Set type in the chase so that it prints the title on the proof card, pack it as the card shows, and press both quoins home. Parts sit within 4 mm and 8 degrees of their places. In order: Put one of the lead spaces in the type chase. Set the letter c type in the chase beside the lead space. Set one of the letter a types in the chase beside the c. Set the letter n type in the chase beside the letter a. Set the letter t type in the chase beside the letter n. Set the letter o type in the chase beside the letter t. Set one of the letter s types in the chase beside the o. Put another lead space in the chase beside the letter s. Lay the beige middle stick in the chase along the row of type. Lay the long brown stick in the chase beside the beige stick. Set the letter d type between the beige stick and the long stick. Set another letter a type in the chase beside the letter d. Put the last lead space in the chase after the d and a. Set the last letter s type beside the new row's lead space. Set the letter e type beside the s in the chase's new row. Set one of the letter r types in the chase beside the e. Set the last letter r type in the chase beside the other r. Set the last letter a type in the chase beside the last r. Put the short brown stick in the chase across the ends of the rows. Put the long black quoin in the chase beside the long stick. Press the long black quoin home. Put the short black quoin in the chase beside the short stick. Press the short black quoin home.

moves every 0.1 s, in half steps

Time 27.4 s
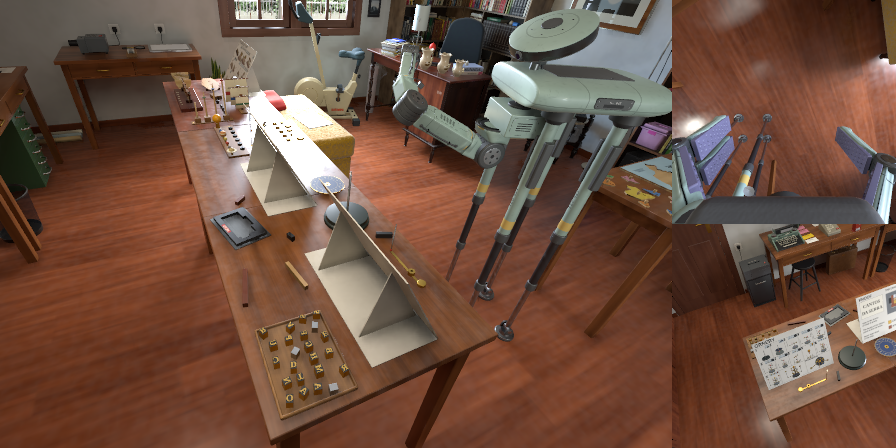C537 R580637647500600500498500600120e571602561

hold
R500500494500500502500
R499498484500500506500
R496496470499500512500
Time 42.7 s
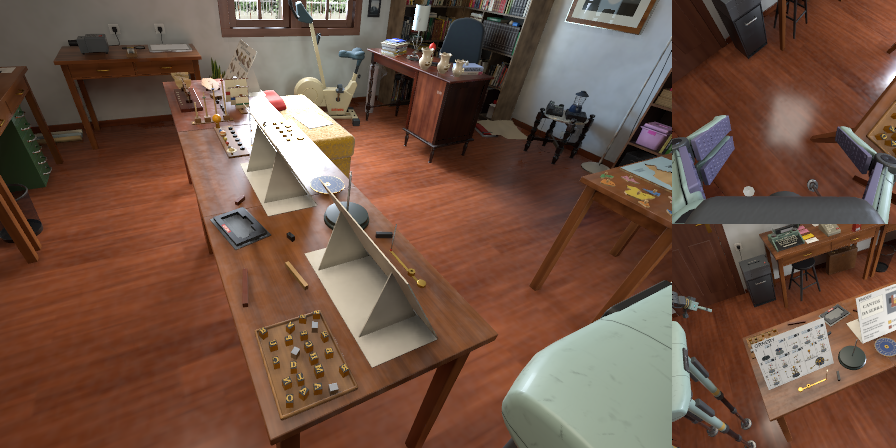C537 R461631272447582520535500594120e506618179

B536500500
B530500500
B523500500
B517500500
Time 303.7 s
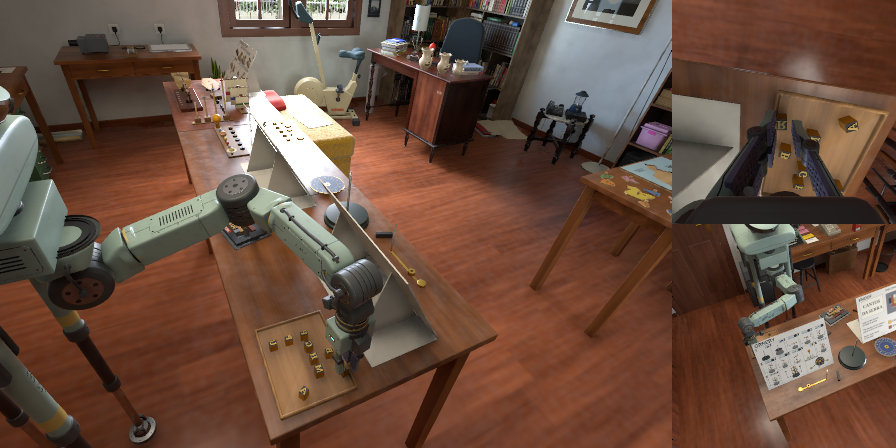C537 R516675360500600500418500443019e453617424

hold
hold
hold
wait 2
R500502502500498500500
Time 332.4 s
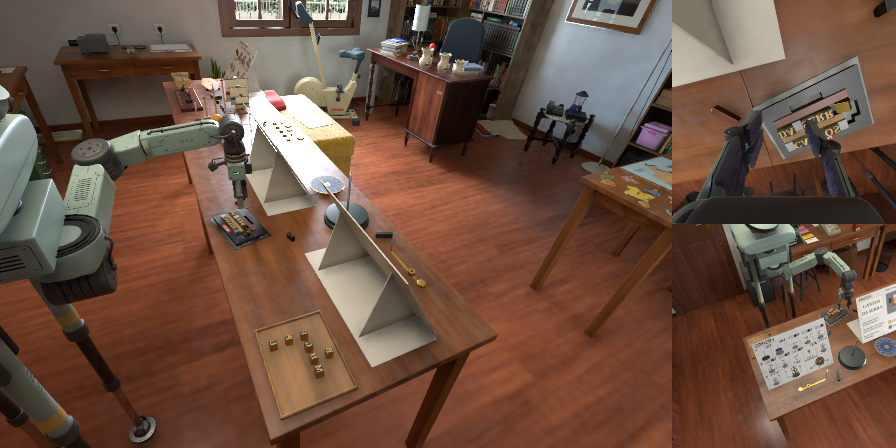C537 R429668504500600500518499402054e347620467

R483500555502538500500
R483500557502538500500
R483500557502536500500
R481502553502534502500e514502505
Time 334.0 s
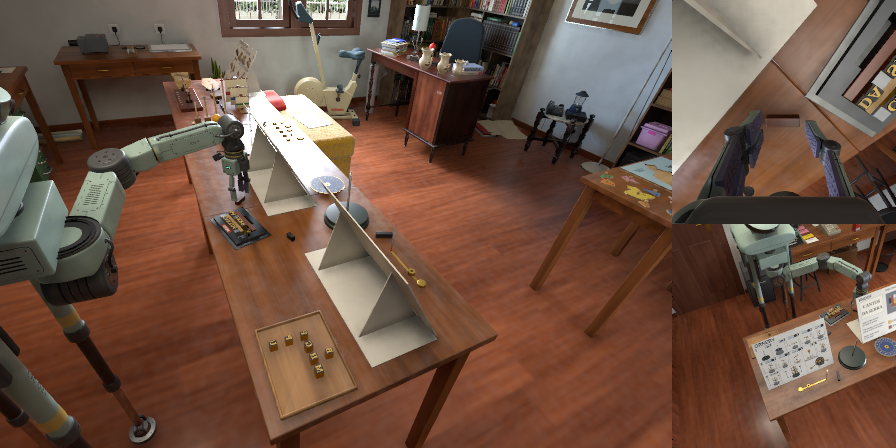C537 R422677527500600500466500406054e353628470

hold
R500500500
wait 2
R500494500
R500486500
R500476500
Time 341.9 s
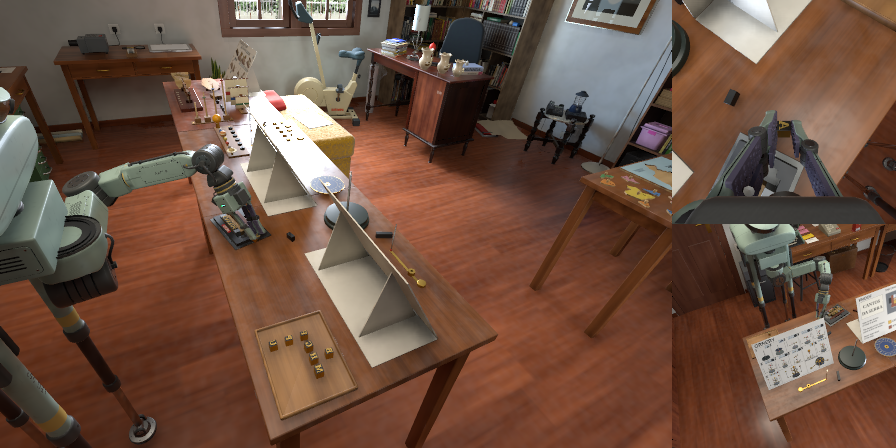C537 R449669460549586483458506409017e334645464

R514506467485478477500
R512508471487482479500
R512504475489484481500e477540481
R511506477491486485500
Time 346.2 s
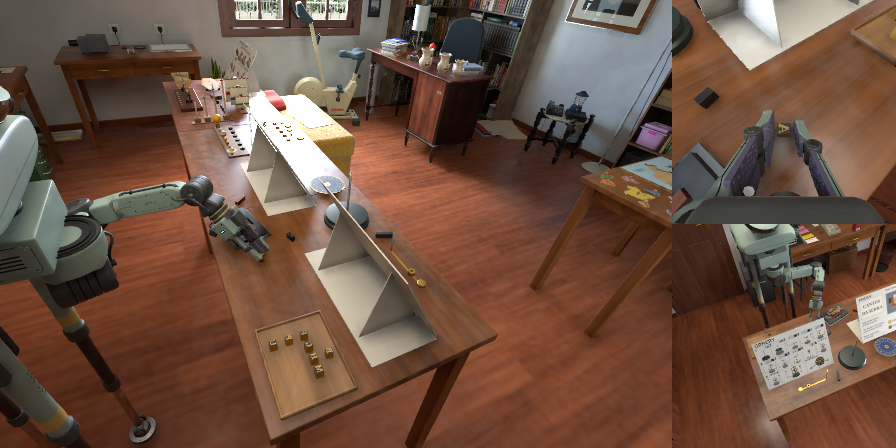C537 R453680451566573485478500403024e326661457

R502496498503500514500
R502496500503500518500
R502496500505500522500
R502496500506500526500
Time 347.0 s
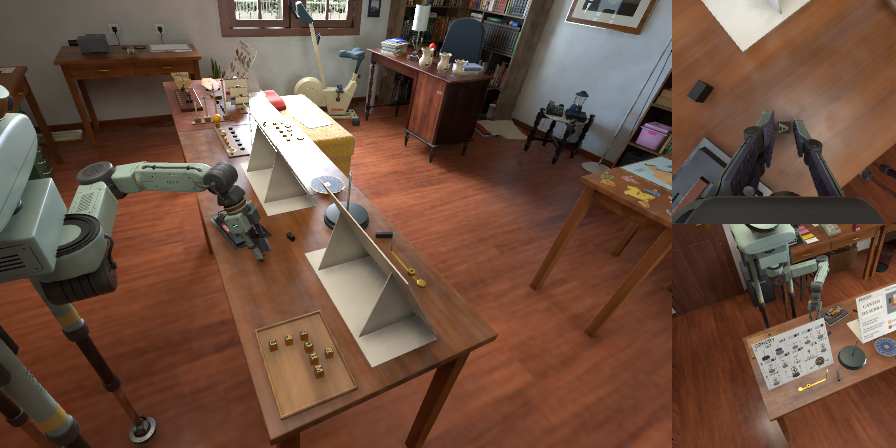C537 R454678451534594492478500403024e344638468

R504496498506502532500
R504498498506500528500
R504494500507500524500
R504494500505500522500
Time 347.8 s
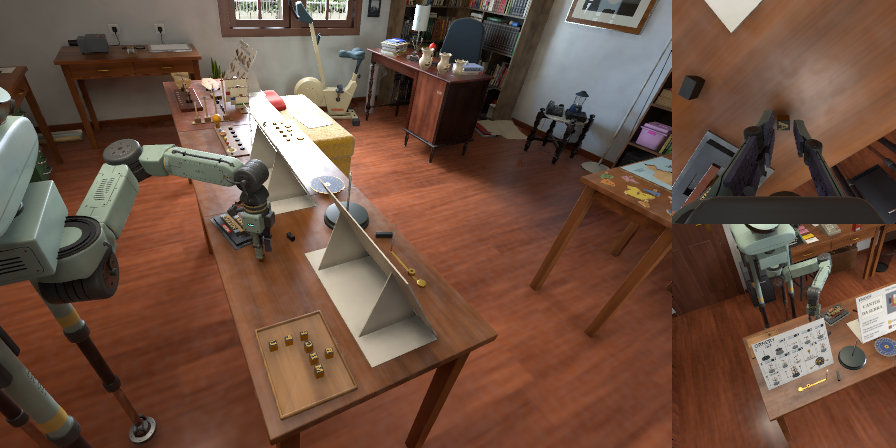C537 R456677450503600499477500403024e365621471

R502496500502500508500
R500502498
R500502498500500502500
hold
hold
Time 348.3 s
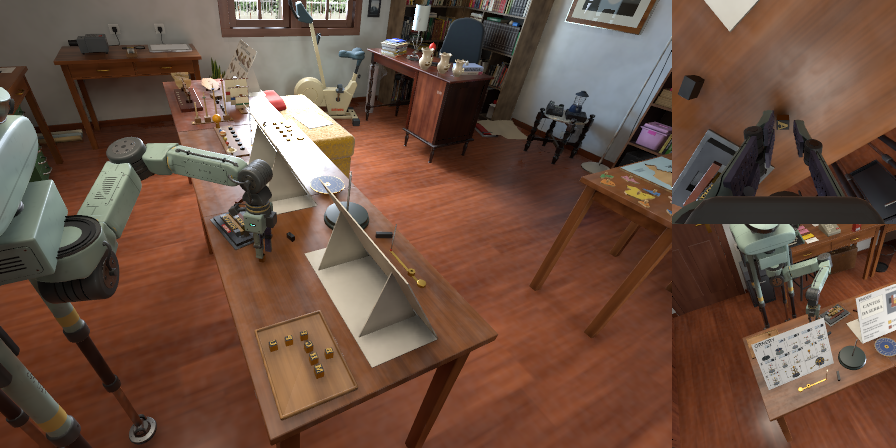C537 R456677450500600500477500403024e368620471

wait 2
R500502502
R500504502
R500506502
R500506502
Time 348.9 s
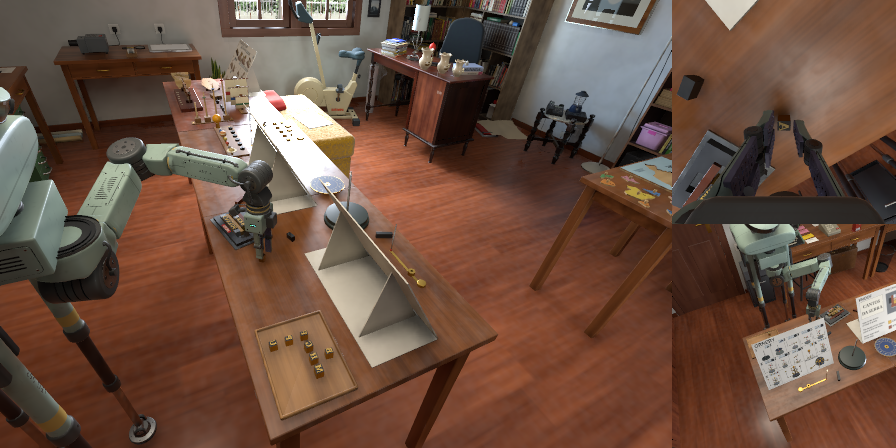C537 R456678451500600500477500403024e368620471

R500506500
R500508500
R502508500
R502508500
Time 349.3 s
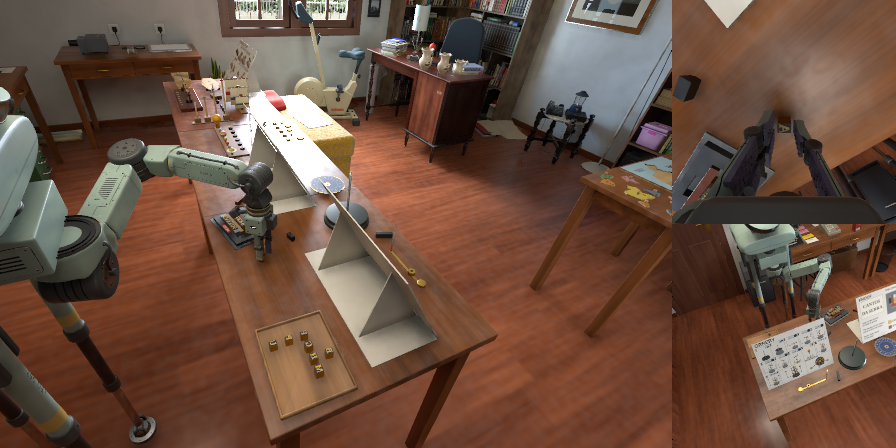C537 R456680451500600500477500403024e368621472

R500506500
R500504500
R500502500
hold
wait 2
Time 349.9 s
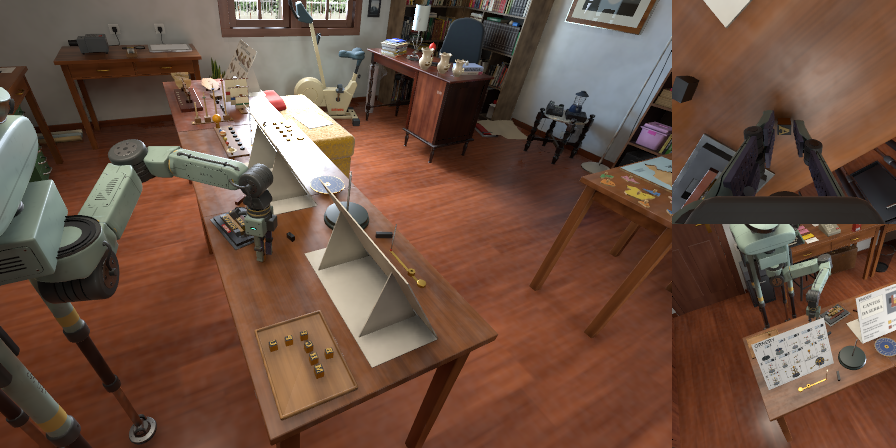C537 R456680451500600500477500403024e368622472

R500500500500500500489
hold
hold
hold
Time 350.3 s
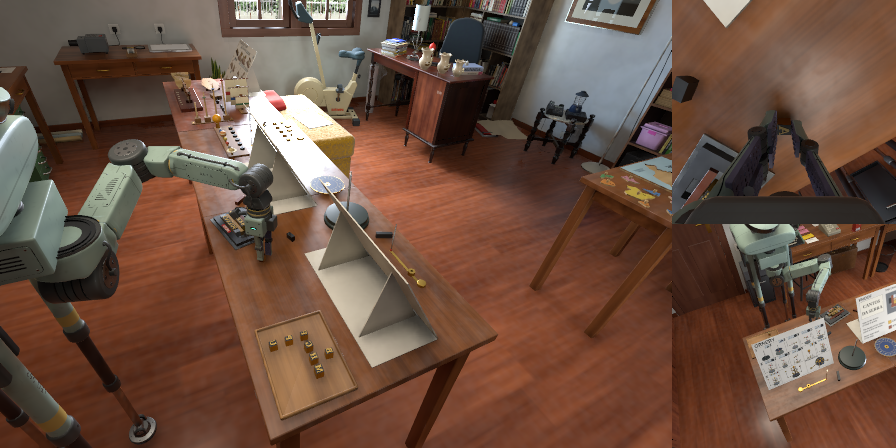C537 R456680451500600500477500403018e368622472

hold
R500500500500500500495
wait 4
R500492500
R500484500
R500474500
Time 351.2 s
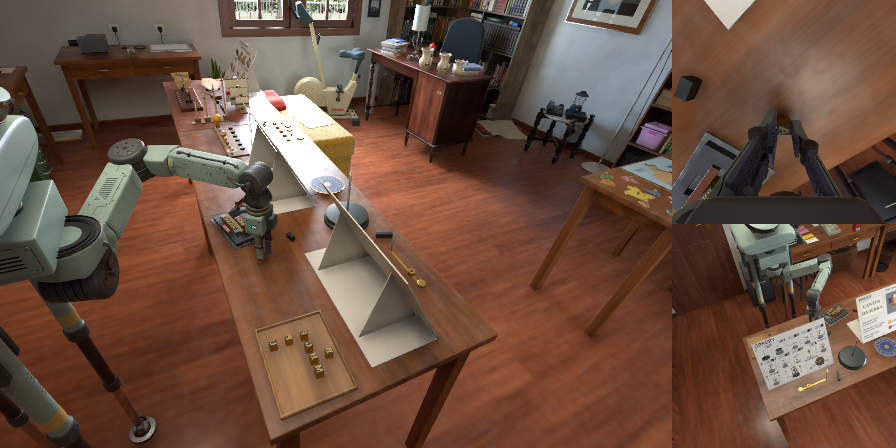C537 R456678451500600500477500403017e368621472

R500464500e502478494
R498458504500504502500
R495456510502506502500
R487468521500514500500
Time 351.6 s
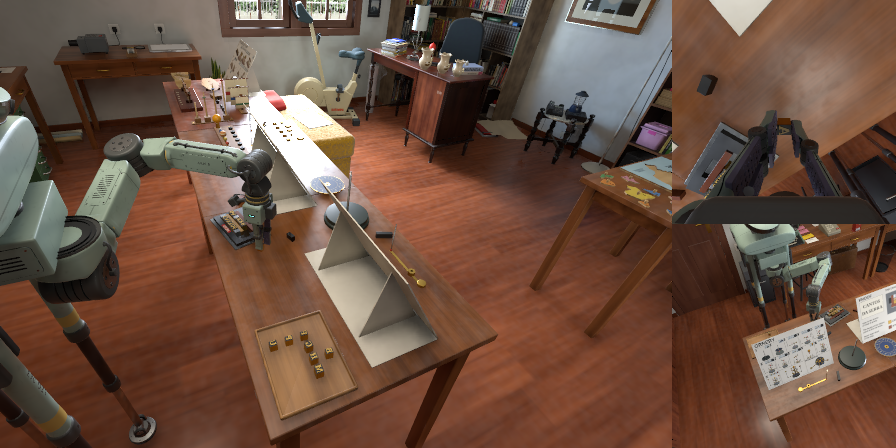C537 R455670452500600501474500403017e368617471

R478482535500522500500
R473494548500528500500e468512500
R467498556500534500500
R466500560500536500500
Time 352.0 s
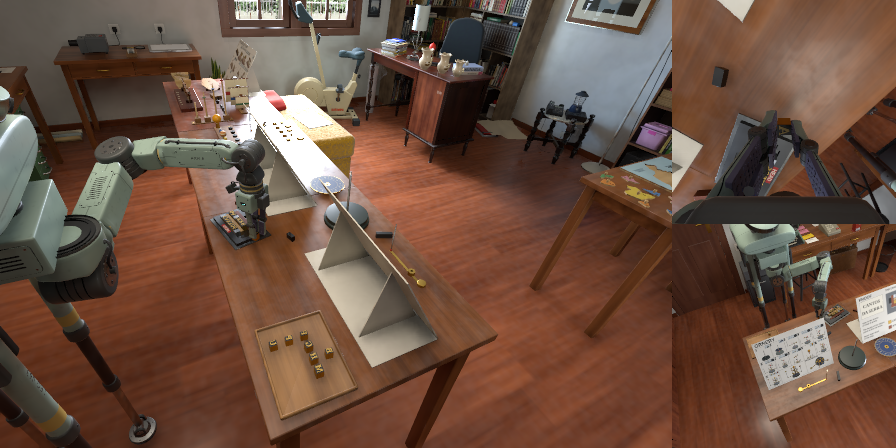C537 R449668462500600500453500412017e361619471

R466500558500536502500e466516496
R465500556502534502500
R469498550502530500500
R473498546500528500500
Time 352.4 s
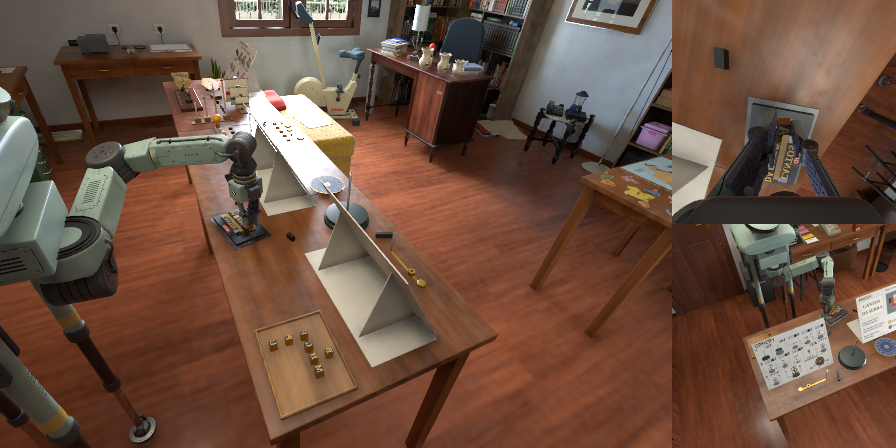C537 R442668474500600500434500425017e354623470

R476500540500526500500e482504497
R480502535500522500500e482486493
R484502529502518500500e483474489
R487510519
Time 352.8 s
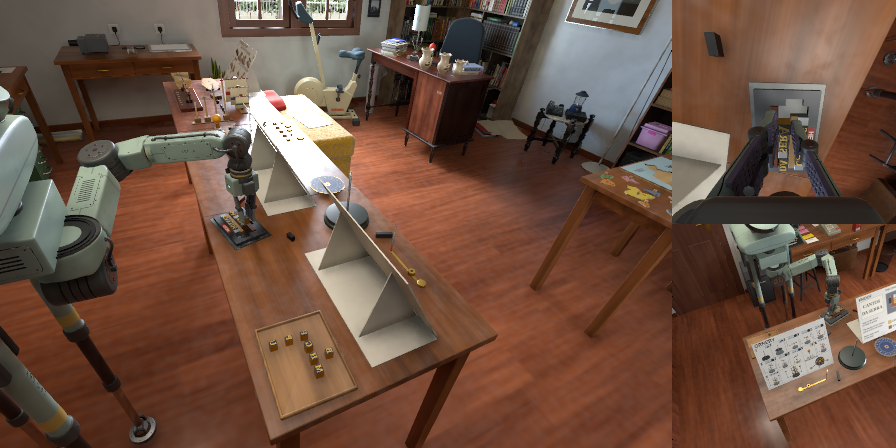C537 R438669481500600500423500436017e350622469

R495516508500506500500
R498518504
R500514502
R500508500
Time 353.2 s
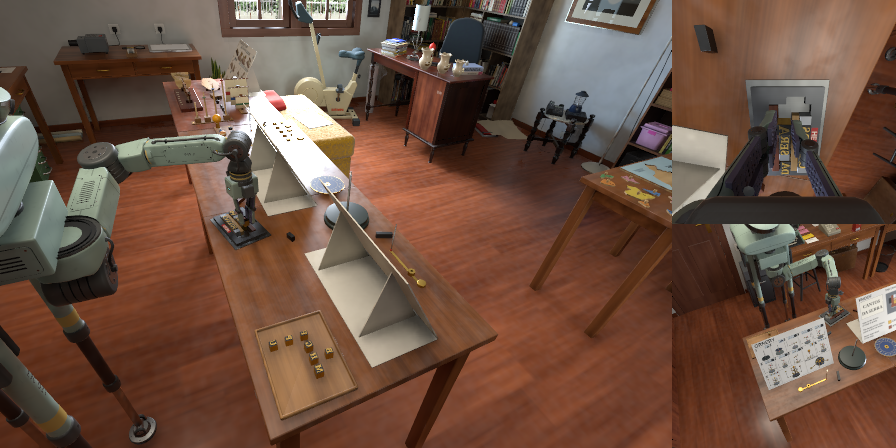C537 R438672482500600500422500437017e350623469

hold
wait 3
R500500498
R498502498
R498504498502498500500e496494498
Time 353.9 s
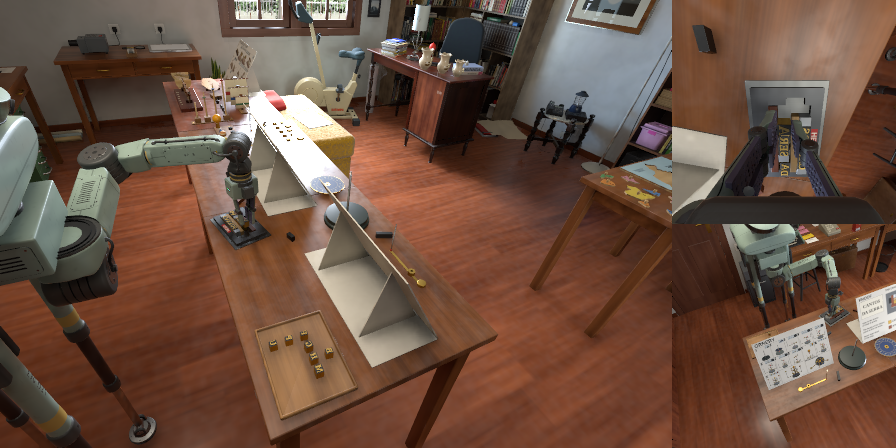C537 R438672481500600500422500437017e349624469

R500508500
R500508500500500500500
R500510500
R500510500
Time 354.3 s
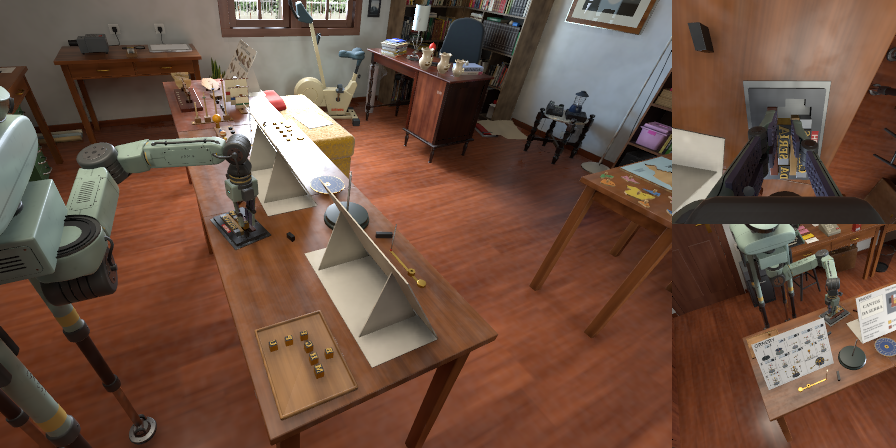C537 R438674481500600500423500437017e349624469

R500510500
R500510500
R500508500
R500508500
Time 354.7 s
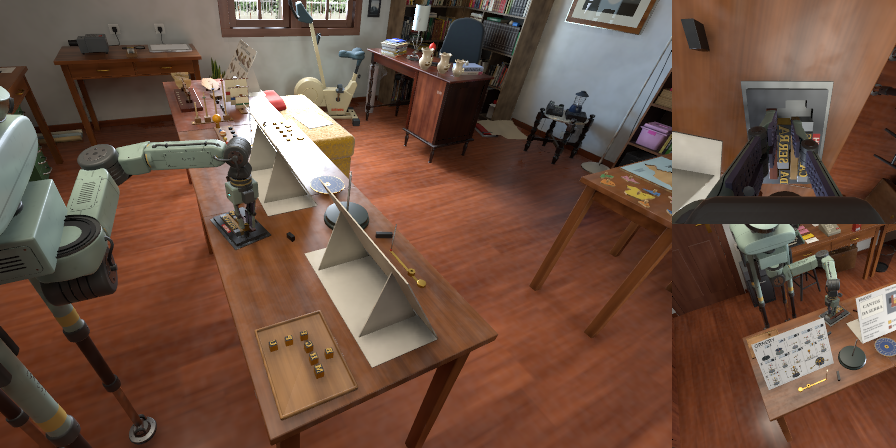C537 R438676481500600500423500437017e349625469

R500506500
R500506500
hold
R498502502
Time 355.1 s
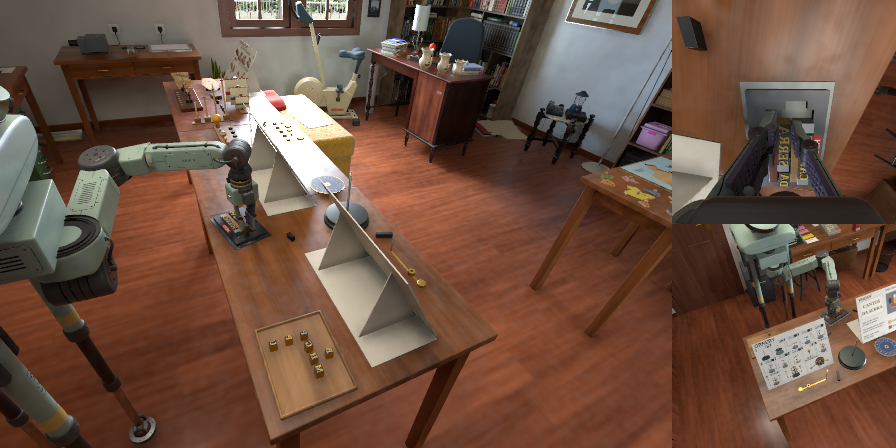C537 R438677481500600500423500437017e349626469

hold
R498500500
hold
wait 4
R498500502
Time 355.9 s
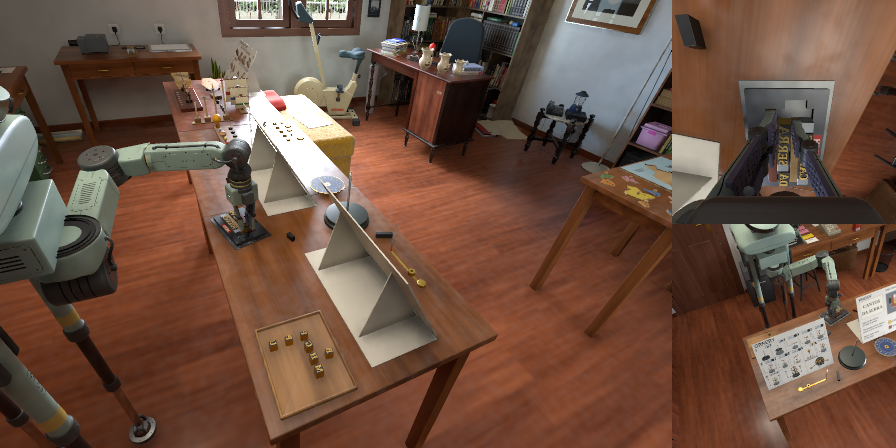C537 R437677481500600500423500437017e348626469

hold
hold
R500498500500500500514
R500498500500500500505
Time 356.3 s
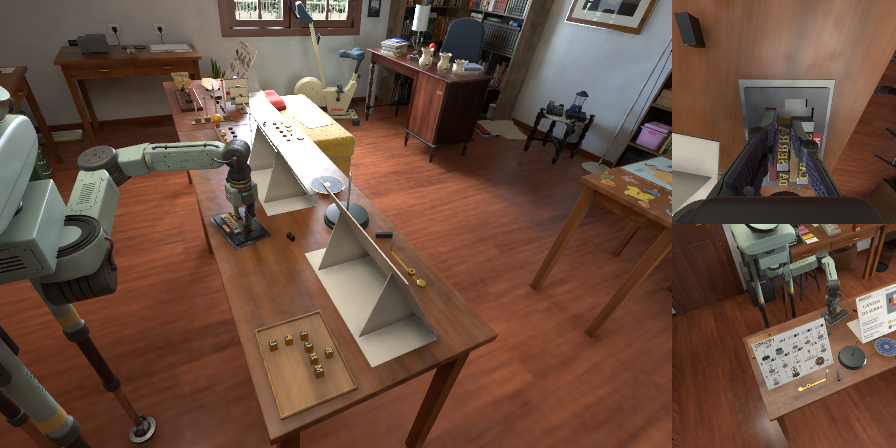C537 R437677482500600500423500437020e348626469

R500500500
hold
hold
hold
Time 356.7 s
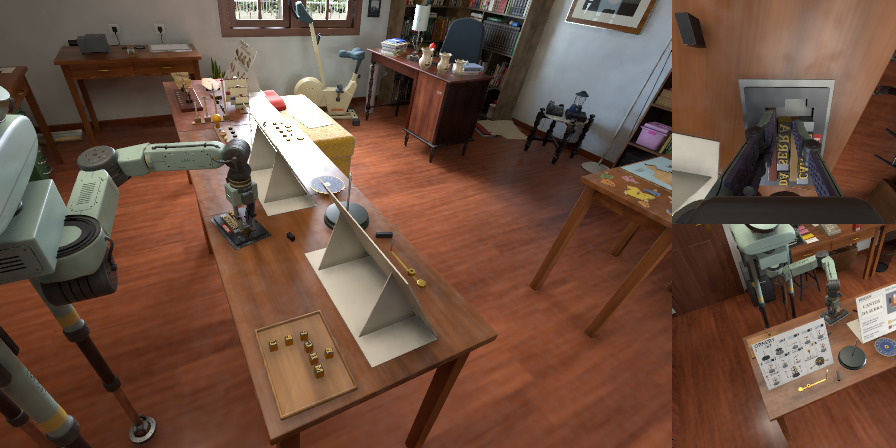C537 R437677482500600500423500437022e348626469

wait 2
R500492500
R500484500
R500472500e502480496
R500466502500500500532
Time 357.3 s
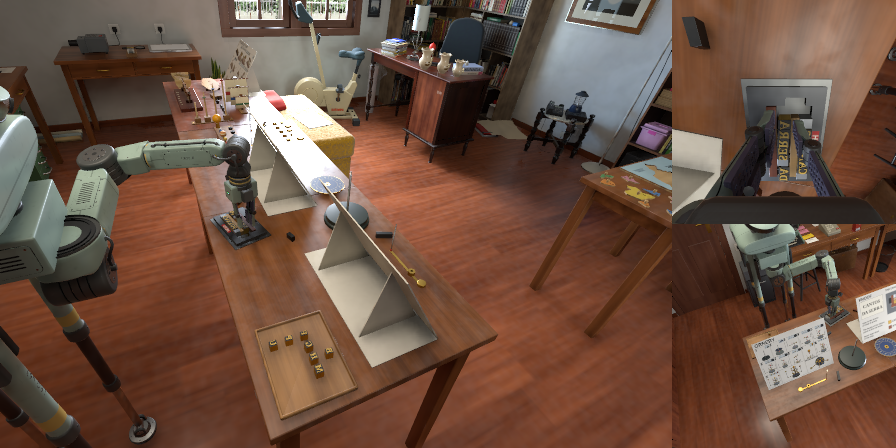C537 R437674482500600500423500437022e348624468

R497462510500496500500
R493466522498492500500
R487480545500484500500
R480492567500478500500e496494498
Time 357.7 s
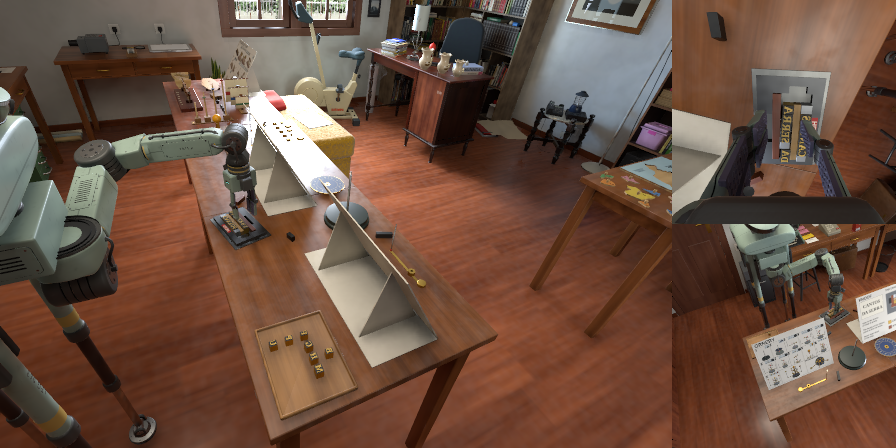C537 R436668487500600500427500432048e349621468

R473498586500472500500
R470498596500468500500
R468500598500466500500e508500502
R468502596502468500500
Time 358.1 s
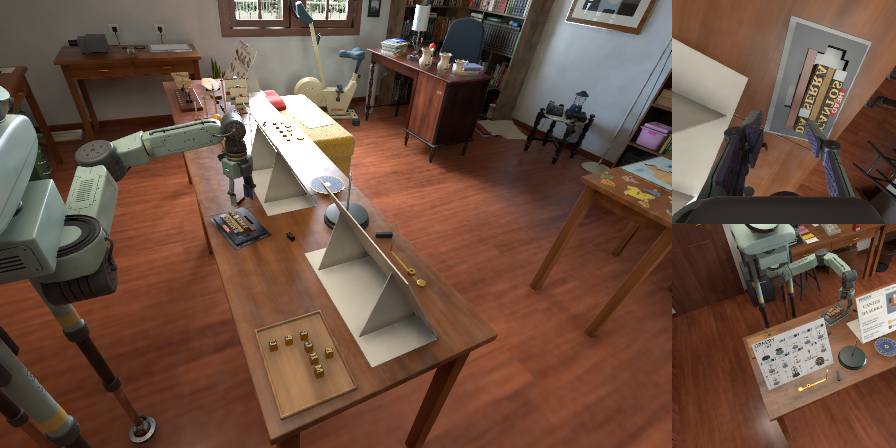C537 R430667506500600499444499417054e349621468

R469500590502470500500
R473502584502472500500e520498507
R478508569502476500500
R483512555502480502500
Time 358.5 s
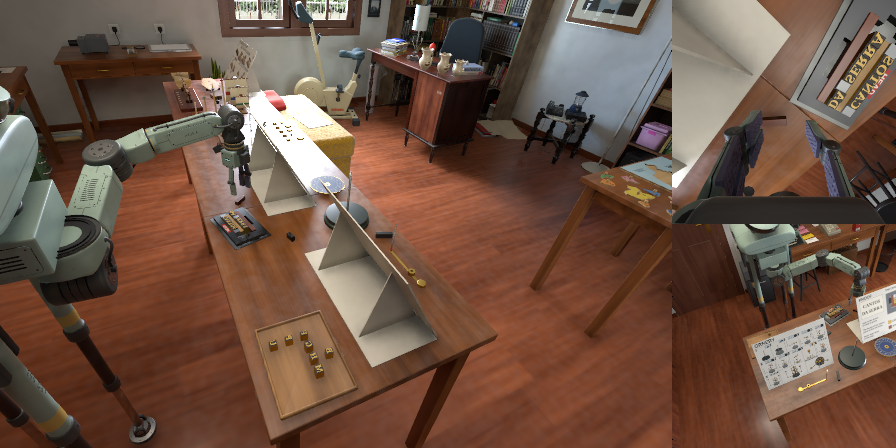C537 R424668523501600499461499408054e353622469

R490526535502488502500
R497536516
R498540504502498500500
R498532500
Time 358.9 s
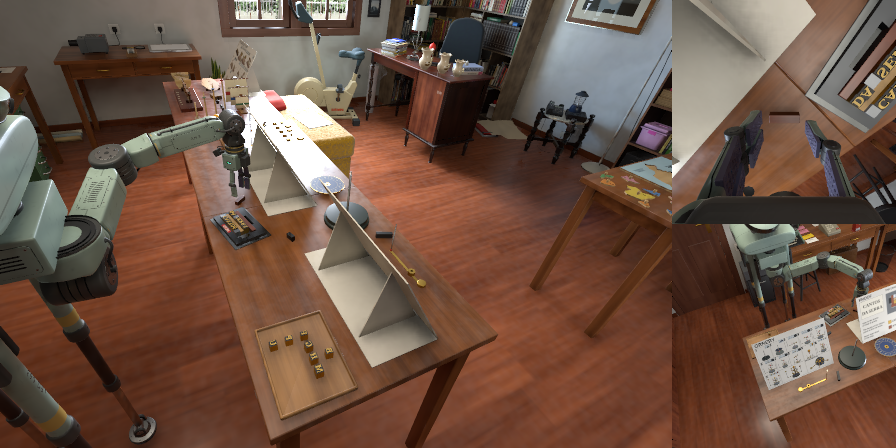C537 R422674528500600500467500406054e354626470

R500524500e494506500
R500516500
R500508500
hold
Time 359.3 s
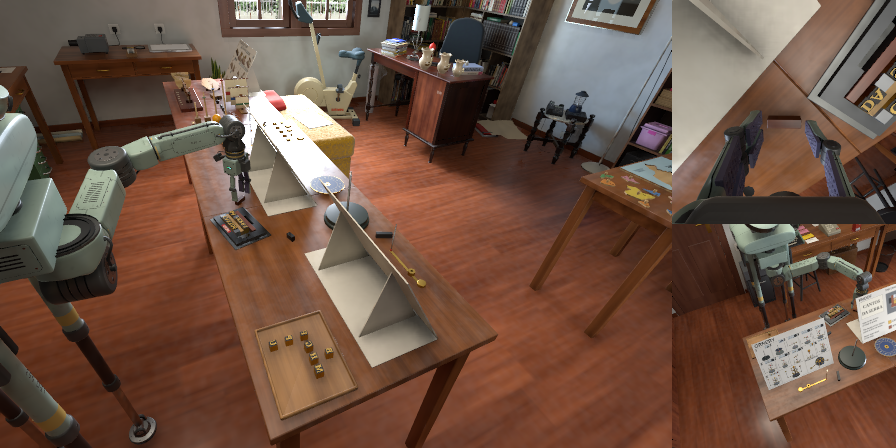C537 R422678528500600500467500406054e353627470

R502500500
hold
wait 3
R500504500
R500506498
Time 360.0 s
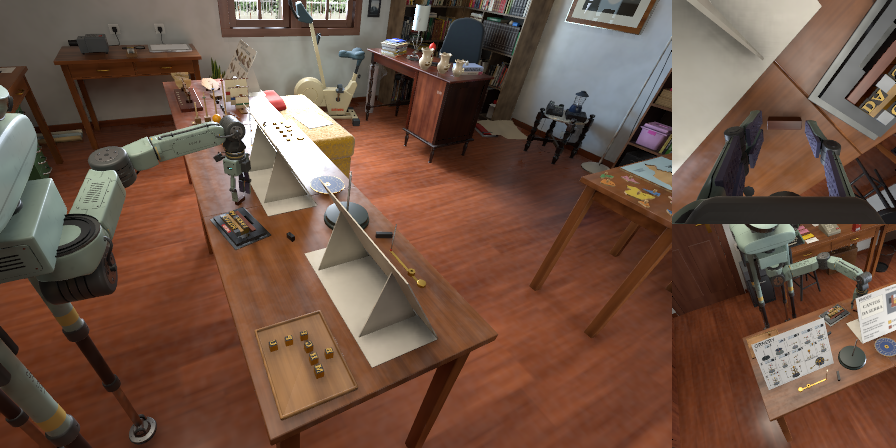C537 R423678528500600500467500406054e353627471

R498510498
R498510500
R500510500
R502508500
